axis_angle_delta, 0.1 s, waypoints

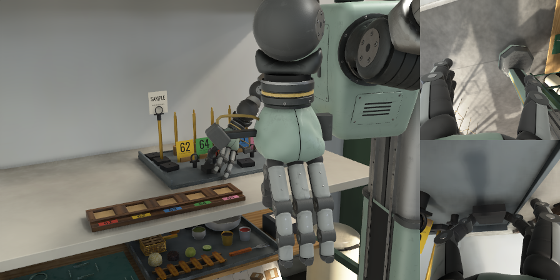R 291 -501 33, 60 17 -78, -27 96 0, 47, tips 0 -33 145, 23 78 145, 0 32 147, -23 79 144. L 332 449 284, 0 0 -100, 0 -100 0, 126, tips 0 76 145, 23 -74 147, 0 -74 147, -23 -74 147. Base. Camera 489 926 527, -13 -95 -27, -99 14 -3

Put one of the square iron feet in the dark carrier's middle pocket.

right position: 0.0 0.0 0.0; rotation: -0.48 -0.88 0.03 0.1; gripper: 3.2; thumb: 0.0 1.1 -0.2; index: 0.0 0.0 0.0; middle: 0.0 -1.7 -0.4; ring: 0.0 0.0 0.0
left position: 0.0 0.0 0.0; rotation: -0.59 -0.81 -0.04 0.1
base: 0.0 0.0 0.0
